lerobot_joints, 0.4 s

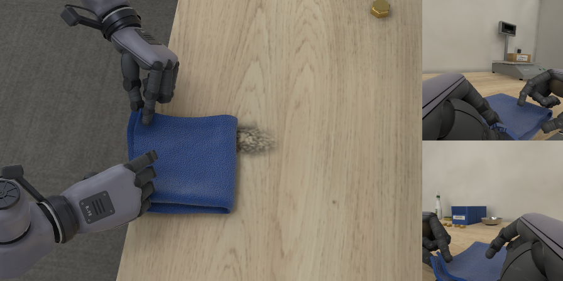R joints 3 -5 81 71 -46 -46, 505 -24 38, 18 75 -64, 87 19 46, 24, tips 15 19 124, 23 74 126, 5 43 74, -11 40 66, -27 37 59. L joints 3 0 82 72 -50 -37, 497 69 37, 9 -75 -65, -91 21 -37, 0, tips 14 -38 126, 21 -54 127, 5 -44 68, -11 -40 60, -27 -38 55. Torso joints 648. Base. Camera 726 -521 918, -11 53 -84, 98 17 -2
{"right_j1.pos": 3.2, "right_j2.pos": -5.3, "right_j3.pos": 80.7, "right_j4.pos": 71.4, "right_j5.pos": -45.8, "right_j6.pos": -45.6, "right_grip.pos": 25, "right_thumb_x.pos": 14.6, "right_thumb_y.pos": 19.1, "right_thumb_z.pos": 124.3, "right_index_x.pos": 22.9, "right_index_y.pos": 73.7, "right_index_z.pos": 125.8, "right_middle_x.pos": 5.0, "right_middle_y.pos": 43.3, "right_middle_z.pos": 73.8, "right_ring_x.pos": -11.3, "right_ring_y.pos": 40.3, "right_ring_z.pos": 65.7, "right_little_x.pos": -27.0, "right_little_y.pos": 37.4, "right_little_z.pos": 59.4, "left_j1.pos": 3.2, "left_j2.pos": 0.5, "left_j3.pos": 82.3, "left_j4.pos": 71.5, "left_j5.pos": -50.1, "left_j6.pos": -37.2, "left_grip.pos": 0, "left_thumb_x.pos": 14.2, "left_thumb_y.pos": -38.3, "left_thumb_z.pos": 125.9, "left_index_x.pos": 21.0, "left_index_y.pos": -53.9, "left_index_z.pos": 126.7, "left_middle_x.pos": 5.0, "left_middle_y.pos": -43.7, "left_middle_z.pos": 68.2, "left_ring_x.pos": -11.4, "left_ring_y.pos": -40.3, "left_ring_z.pos": 60.2, "left_little_x.pos": -27.1, "left_little_y.pos": -37.5, "left_little_z.pos": 54.7, "t1.pos": 648.3, "forward.pos": 0.0, "left.pos": 0.0, "turn_left.pos": 0.0}

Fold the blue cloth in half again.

{"right_j1.pos": 3.2, "right_j2.pos": -5.4, "right_j3.pos": 80.7, "right_j4.pos": 71.4, "right_j5.pos": -45.8, "right_j6.pos": -45.6, "right_grip.pos": 25, "right_thumb_x.pos": 14.6, "right_thumb_y.pos": 19.3, "right_thumb_z.pos": 124.3, "right_index_x.pos": 22.5, "right_index_y.pos": 74.0, "right_index_z.pos": 125.9, "right_middle_x.pos": 5.0, "right_middle_y.pos": 43.3, "right_middle_z.pos": 73.9, "right_ring_x.pos": -11.5, "right_ring_y.pos": 39.7, "right_ring_z.pos": 65.4, "right_little_x.pos": -27.3, "right_little_y.pos": 37.3, "right_little_z.pos": 59.5, "left_j1.pos": 4.8, "left_j2.pos": -0.6, "left_j3.pos": 80.4, "left_j4.pos": 70.7, "left_j5.pos": -49.9, "left_j6.pos": -37.5, "left_grip.pos": 0, "left_thumb_x.pos": 16.2, "left_thumb_y.pos": -56.1, "left_thumb_z.pos": 120.2, "left_index_x.pos": 19.1, "left_index_y.pos": -37.0, "left_index_z.pos": 119.9, "left_middle_x.pos": 5.0, "left_middle_y.pos": -43.7, "left_middle_z.pos": 64.2, "left_ring_x.pos": -11.5, "left_ring_y.pos": -41.3, "left_ring_z.pos": 56.8, "left_little_x.pos": -27.2, "left_little_y.pos": -38.9, "left_little_z.pos": 51.7, "t1.pos": 648.3, "forward.pos": -6.2, "left.pos": 6.2, "turn_left.pos": 0.0}
